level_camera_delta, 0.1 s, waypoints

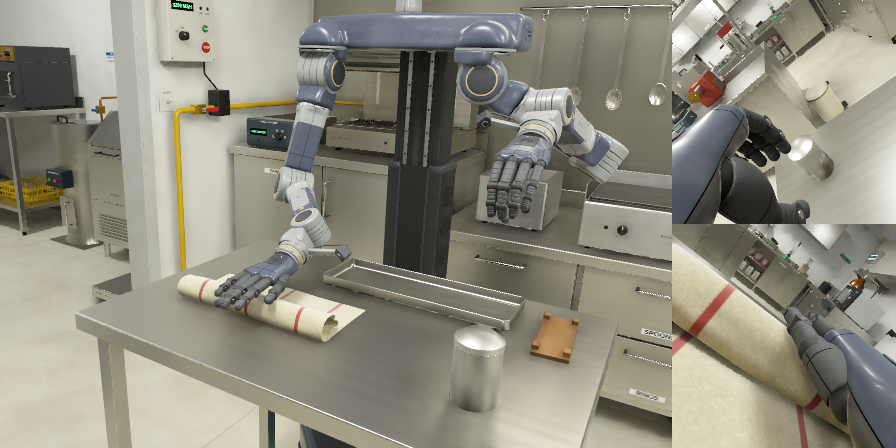R -125 464 935, -23 88 -41, -43 -47 -77, 30, tips 55 104 74, 27 144 97, 4 155 100, -18 142 102, -39 122 86. L 270 223 865, -18 94 -28, 50 34 80, 49, tips 15 -14 124, 21 -79 125, 4 -79 126, -12 -80 122, -28 -81 109. Base. Camera 448, 1 28 96, 100 -3 0

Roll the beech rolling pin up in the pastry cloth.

R503502507501500500499t501499501i499499502m500499501r500503497l500500500 L500501499500500500501t500500500i500499500m500499500r499500500l500500500 B500500500
